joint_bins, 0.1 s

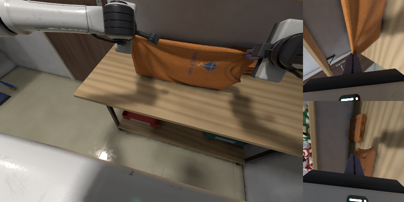R joints 109 50 -108 121 -138 70 -2, 593 -212 1025, 82 -5 -56, -56 4 -83, 3. L joints 99 42 -100 113 -143 87 -8, 618 230 1023, 80 28 -53, -56 4 -83, 3. Torso joints 330. Base. Head 14 54. Camera 140 18 1289, 56 14 -81, 25 -97 0

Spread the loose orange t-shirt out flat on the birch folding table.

127 128 128 128 136 129 125 0 126 129 128 130 134 129 126 0 128 128 128 128 128 128
